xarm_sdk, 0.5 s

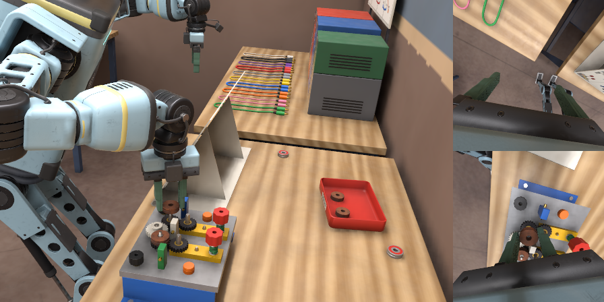R 317 -416 133, 0 0 -100, 98 19 0, 36. L 411 381 208, 0 0 -100, 0 -100 0, 110. Base. Camera 315 -1206 654, 13 89 -45, 99 -12 6
right.set_servo_cartesian([317.3, -415.6, 133.0, 179.8, 0.1, 100.7])
right.set_gripper_position(276)
left.set_servo_cartesian([411.4, 381.0, 208.4, 180.0, 0.0, 0.0])
left.set_gripper_position(850)
base.move(0.0, 0.0, 0.0)

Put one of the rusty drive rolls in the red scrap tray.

right.set_servo_cartesian([398.3, -389.9, 158.4, 180.2, -0.1, 109.8])
right.set_gripper_position(0)
left.set_servo_cartesian([411.5, 381.1, 208.3, 180.0, 0.0, 0.1])
